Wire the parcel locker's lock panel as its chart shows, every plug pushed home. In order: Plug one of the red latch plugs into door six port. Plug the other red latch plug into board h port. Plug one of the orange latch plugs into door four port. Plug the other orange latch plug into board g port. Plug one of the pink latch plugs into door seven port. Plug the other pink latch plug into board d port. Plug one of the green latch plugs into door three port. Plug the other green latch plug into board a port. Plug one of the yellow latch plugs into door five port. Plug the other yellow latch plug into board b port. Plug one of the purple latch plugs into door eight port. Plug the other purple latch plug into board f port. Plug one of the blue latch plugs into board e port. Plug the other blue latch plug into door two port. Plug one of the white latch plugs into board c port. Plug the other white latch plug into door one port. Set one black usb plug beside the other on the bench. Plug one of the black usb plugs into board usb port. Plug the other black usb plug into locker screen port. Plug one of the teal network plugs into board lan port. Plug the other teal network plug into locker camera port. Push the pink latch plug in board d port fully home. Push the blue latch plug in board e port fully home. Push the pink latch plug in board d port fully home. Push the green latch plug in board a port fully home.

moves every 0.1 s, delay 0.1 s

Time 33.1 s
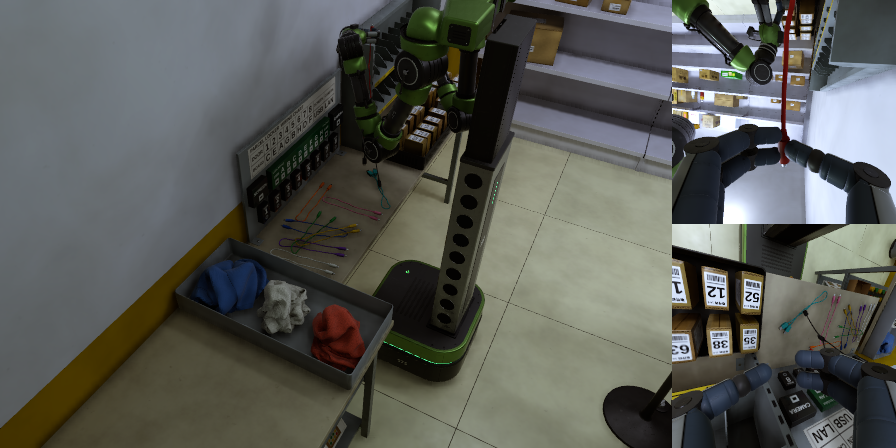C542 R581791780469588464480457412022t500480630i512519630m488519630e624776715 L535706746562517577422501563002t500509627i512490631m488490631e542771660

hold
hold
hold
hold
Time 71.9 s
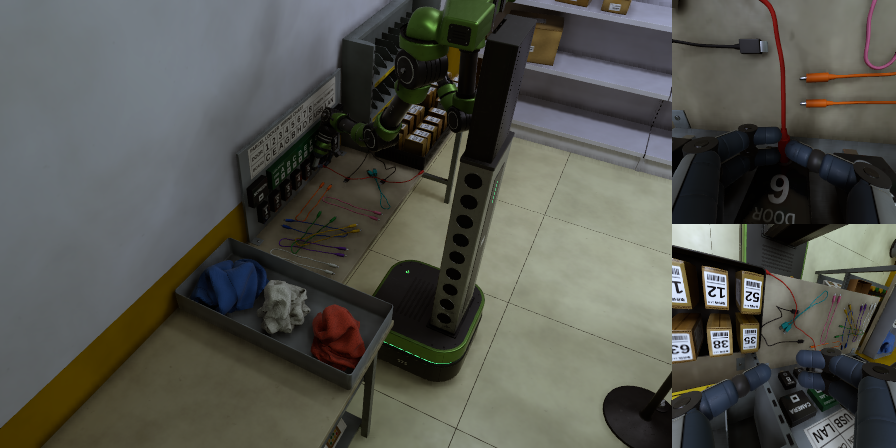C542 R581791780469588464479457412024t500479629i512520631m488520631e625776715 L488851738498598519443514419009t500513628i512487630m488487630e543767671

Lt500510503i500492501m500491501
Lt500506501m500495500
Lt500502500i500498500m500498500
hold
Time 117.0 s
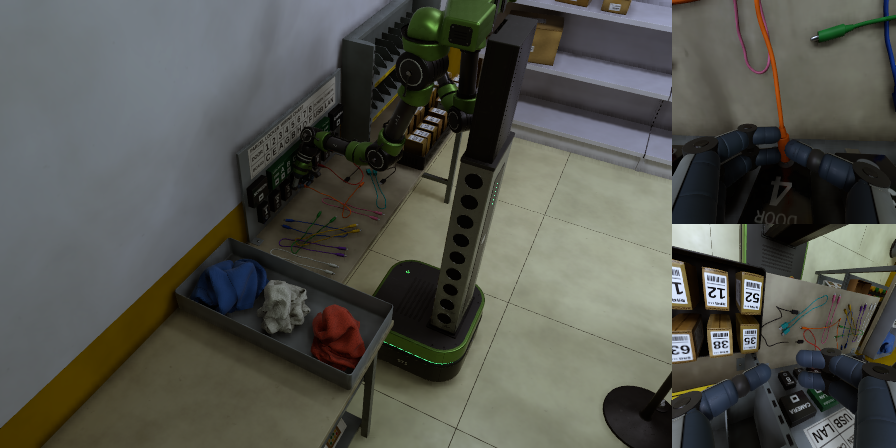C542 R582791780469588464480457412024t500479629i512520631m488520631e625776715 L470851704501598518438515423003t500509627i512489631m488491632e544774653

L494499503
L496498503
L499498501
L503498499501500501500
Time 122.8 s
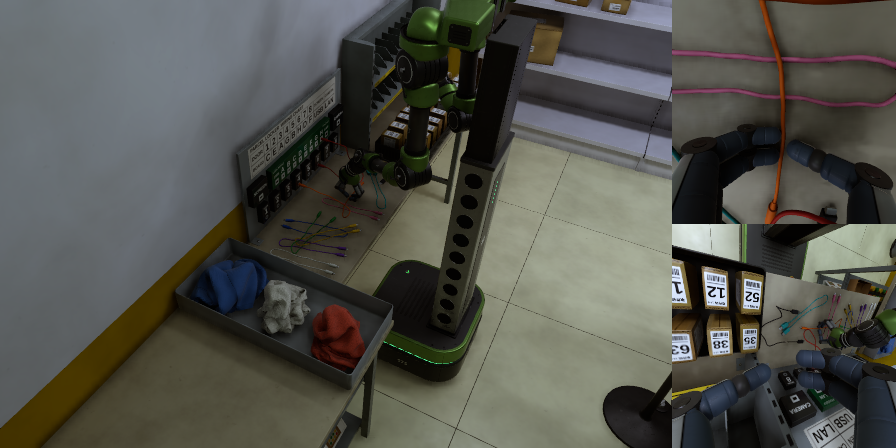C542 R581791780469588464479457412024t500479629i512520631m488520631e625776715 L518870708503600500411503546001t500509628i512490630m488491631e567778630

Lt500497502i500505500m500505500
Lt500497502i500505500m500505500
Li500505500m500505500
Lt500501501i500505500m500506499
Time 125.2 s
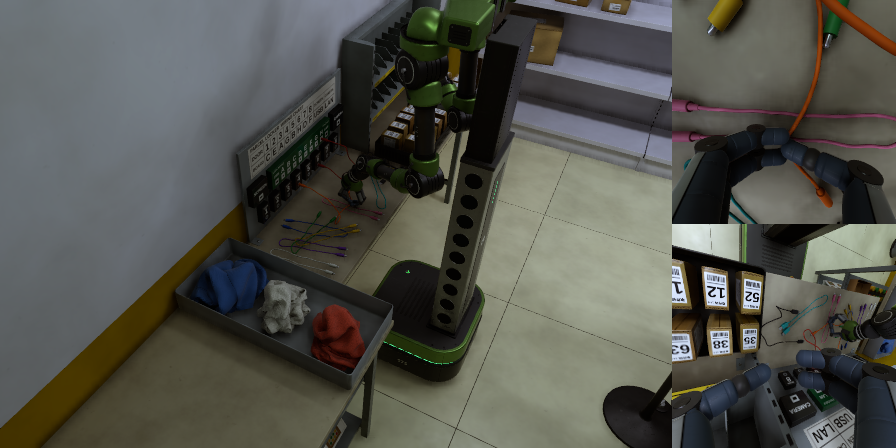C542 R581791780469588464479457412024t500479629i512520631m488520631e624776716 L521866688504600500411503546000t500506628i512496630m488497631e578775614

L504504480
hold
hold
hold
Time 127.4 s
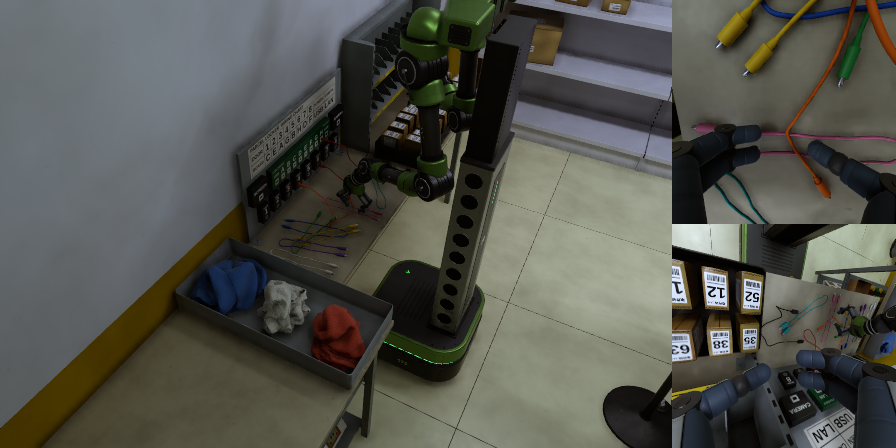C542 R581791780469588464479457412024t500479629i512520631m488520631e625776716 L522861684504600500411503546044t500531630i512471631m488470631e582773610

L500482500
hold
L501496499
hold
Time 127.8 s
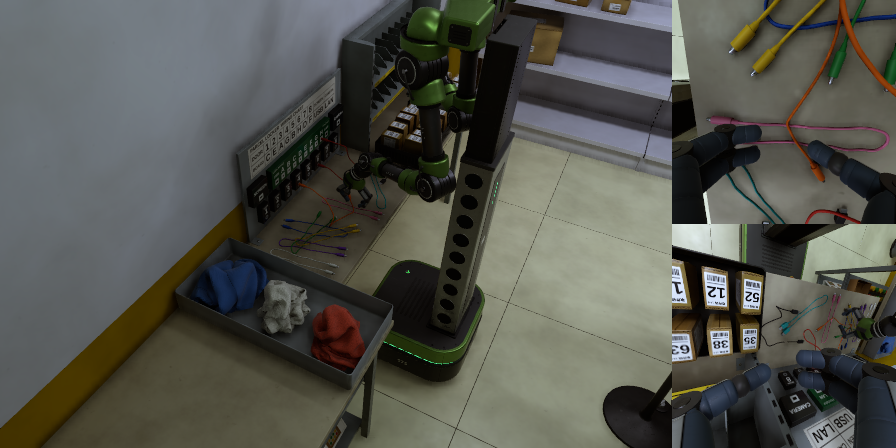C542 R581791780469588464479457412024t500479629i512520631m488520631e625776716 L522856684504600500411503546044t500531630i512471631m488470631e583773609

hold
hold
L499489498500499500500t500492500i500506500m500508500
R499500498t500504500i500496500m500496500 L498477494501497500500t500489500m500511500
R495503490498501501500t500503499i500498499m500498499 L495464485502490498500t500492500m500507500
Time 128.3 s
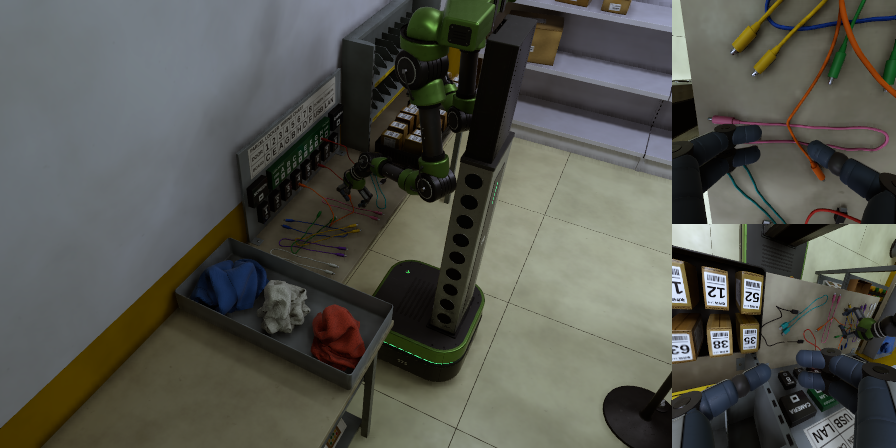C542 R581791780469588464479457412024t500479629i512520631m488520631e625776715 L522854683504600500411503546038t500528630i512473631m488473631e584772608

R488507481495503502500t500503500i500497500m500497500 L491454476503481496500t500495500i500506500m500505500
R480512470491506504500t500503499i500497499m500497499 L487446465503471492500t500499500i500501500m500501500
R471517462488509505500t500507497i500494498m500494498 L483439457503462488500t500496498i500503498m500503499
R459524460484514506500t500501500i500499500m500499500 L481436451504456485500t500499500i500503500m500502500
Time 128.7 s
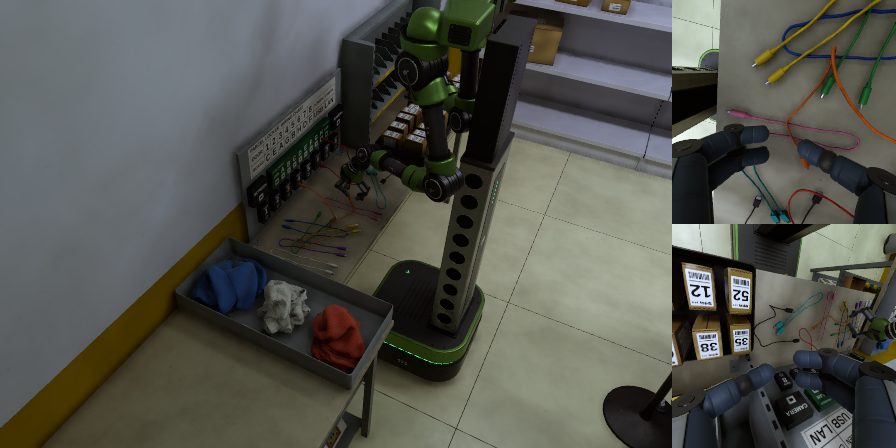C542 R577793773466585460477451416016t500483629i512516630m488517630e628775712 L519839675509599505403507525026t500521630i512478631m488479631e593770609

R449529461481518506500t500499501 L479436450506453483500t500497499i500503499m500502499
R443531460479522505500 L472443455507455483500t500495498i500505499m500504499
R444530457479524503500 L467449460508458484500t500500501i500501500m500500501
R461522447480523501500 L476448459508462486500t500502501m500499501
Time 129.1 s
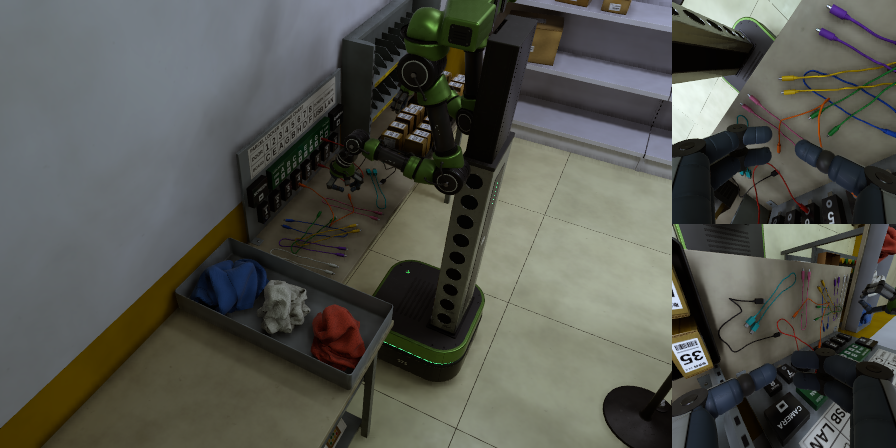C542 R560802760452573452465434434015t500484629i512515630m488516630e635775713 L511819660521596520406525476018t500517628i512482630m488482630e595773624

R479514438482521499500 L490444454509464488500
R488509430482521497500 L498444453509468491500m500499500
R487509427481523495500 L498447457508472495500
R478514428480526492500 L496457466505478498500
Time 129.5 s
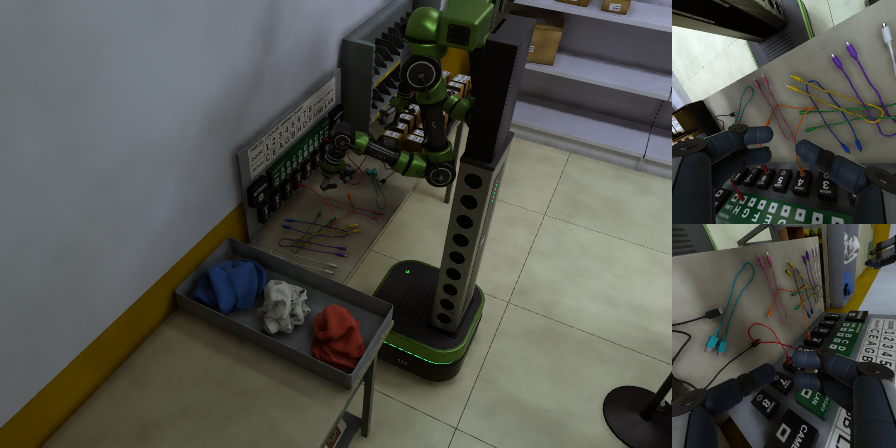C542 R551807740441564451450423459015t500483629i512516630m488516630e647771713 L507802646520590539426540446022t500520629i512481630m488481631e588775635

R469519431480527489500 L494467474503484500500
R462522434481529487500 L495480485
R458523434481530484500
R458523433482531481500
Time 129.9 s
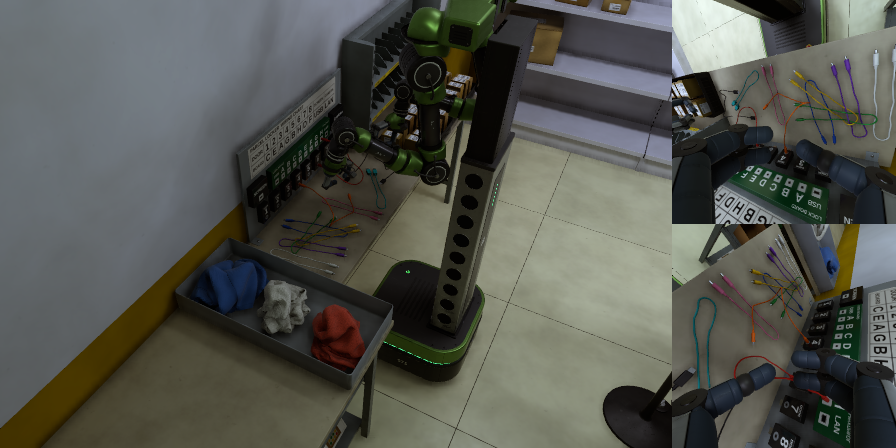C542 R538815715434562459432427499015t500483629i512516630m488516630e649773727 L505791639513588546437543435022t500520629i512481630m488481631e583776637

R458523432484532479500
R459525432486532476500
R459529434488533473500
R463539442492534469500
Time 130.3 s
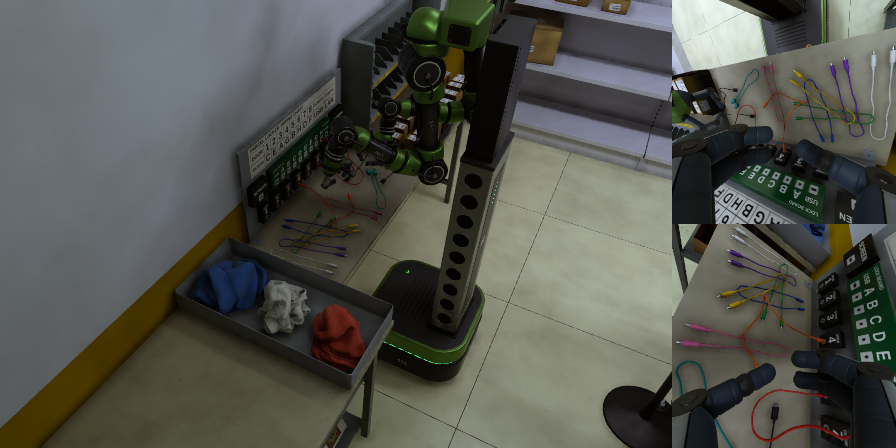C542 R526822696437571470423445532015t500483629i512516630m488516630e630777734 L505791638513588545437543435022t500520629i512481630m488481631e583776637

R468549451496535465500
R477558465501535462500
R484562478504533460500
R491558488507528462500
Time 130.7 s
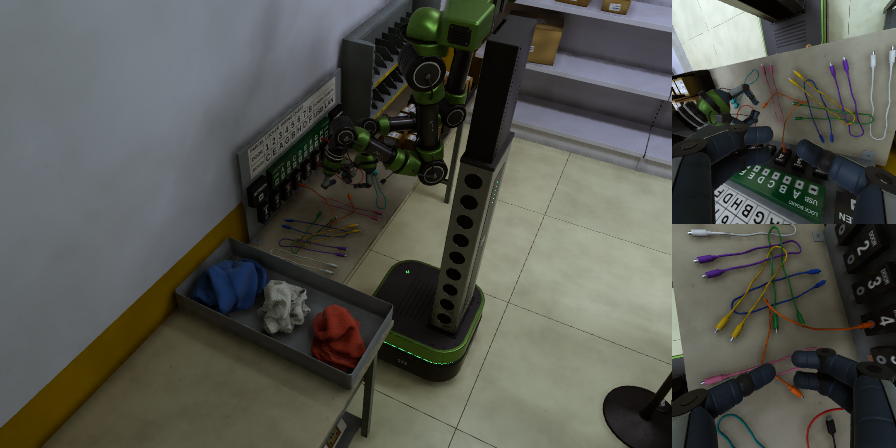C542 R516842681466593491429480567015t500483629i512516630m488516630e604777726 L505791638513588545437543435022t500520629i512481630m488481631e583776637

R495550495508522466500
R499538498507514475500 L501499500
R501528500505508484500
R502517501 L502499500
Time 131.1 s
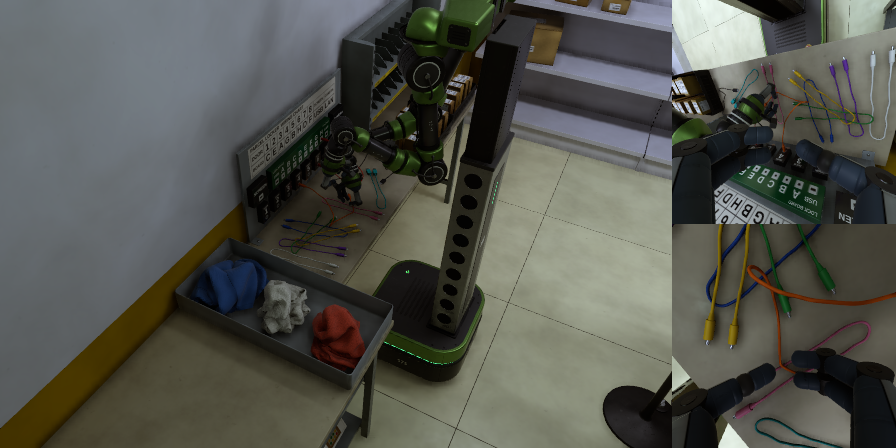C542 R515857680497600503440496580015t500483629i512516630m488516630e583771719 L504791638513588545437543435022t500520629i512481630m488481631e582776637

R502508501
hold
hold
hold
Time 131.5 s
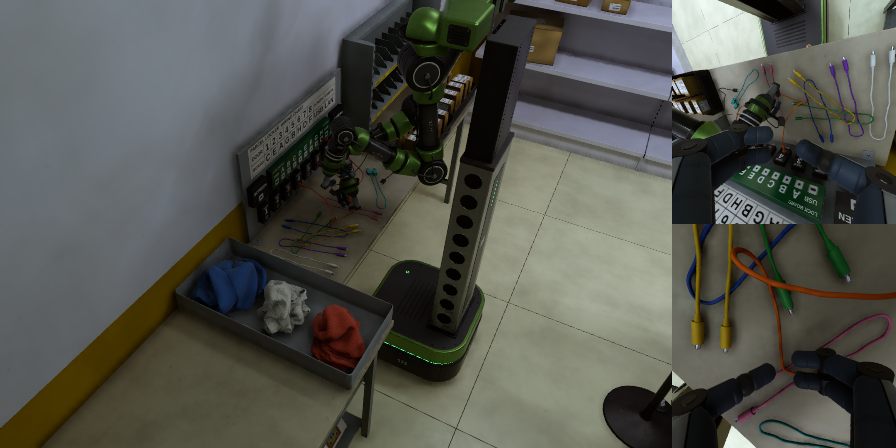C542 R516859680499600504441496580015t500483629i512516630m488516630e581770718 L505791638513588546437543435022t500520629i512481630m488481631e583776637

hold
hold
hold
L502499501
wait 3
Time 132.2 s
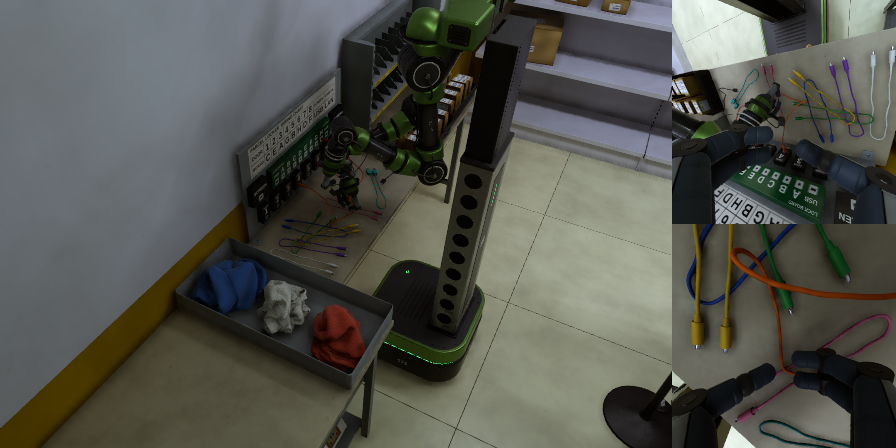C542 R516859680499600504440496580015t500483629i512516630m488516630e581770718 L505791638513588546437543435022t500520629i512481630m488481631e583776637

R502508500500501500500 L501499501
R502516500
R503522500
R503523500
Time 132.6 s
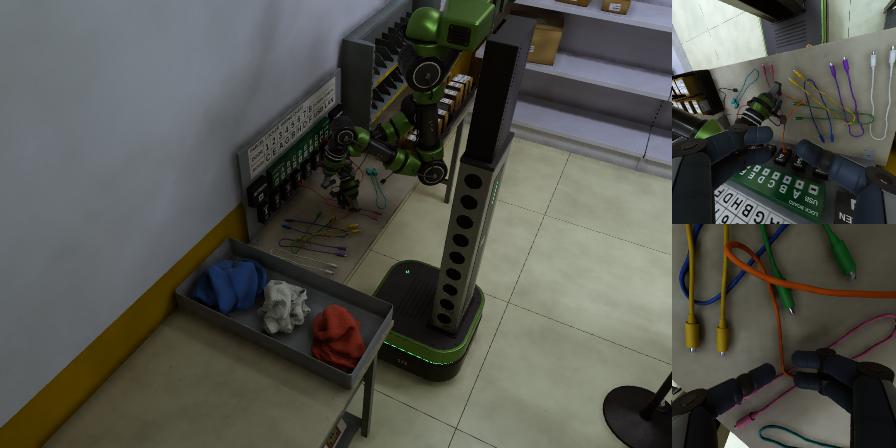C542 R516865680500600504441496581015t500483629i512516630m488516630e579768718 L505791638513588546437543435022t500520629i512481630m488481631e582776637

R503520500
R503515500
R503511500
R502506500
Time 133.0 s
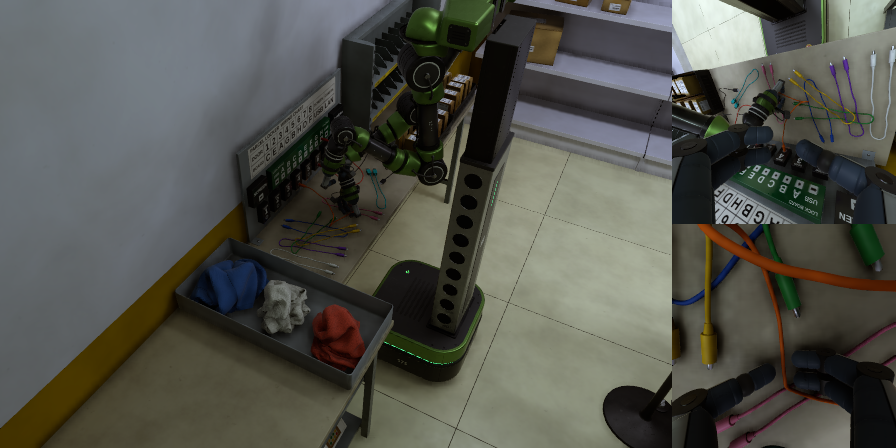C542 R517869680500600504441497581014t500484628i512516630m488516630e575767716 L505791638513588546437543435022t500520629i512481630m488481631e582776637

R501504500t500499501
Rt500498502
Rt500501502i500496500m500496500
Rt500502502
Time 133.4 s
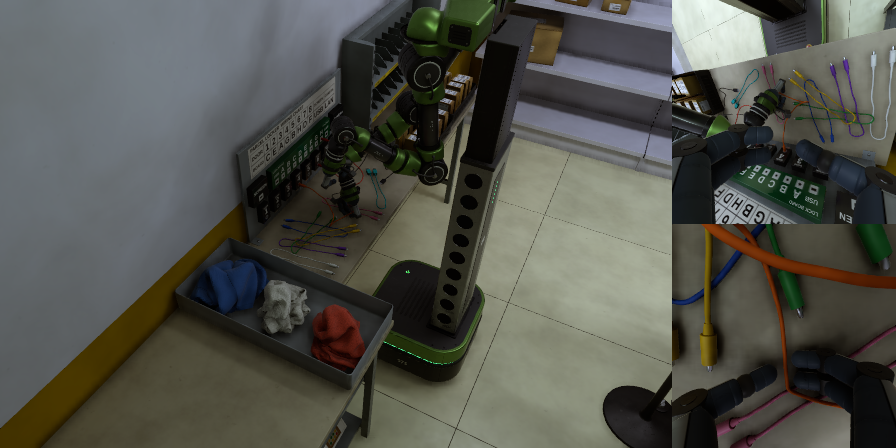C542 R517870680500600504441497581013t500485627i512515630m488516630e575766716 L505791638513588546437543435022t500520629i512481630m488481631e582776637

Rt500502502i500495500m500495500
Rt500502502i500495500m500495500
Rt500502502i500495500m500495500
Rt500502502i500496500m500495500
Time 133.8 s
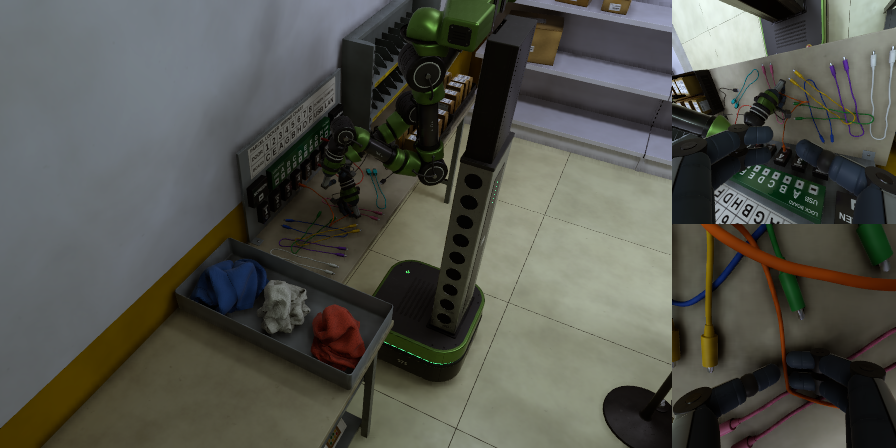C542 R517870679499600504441497581003t500489627i512509630m488509630e575766716 L505791638513588546437543435022t500520629i512481630m488481631e582776637

Rt500502502i500496500m500495500
Rt500502502i500495500m500495500
Rt500503502m500495500
Ri500495500m500495500
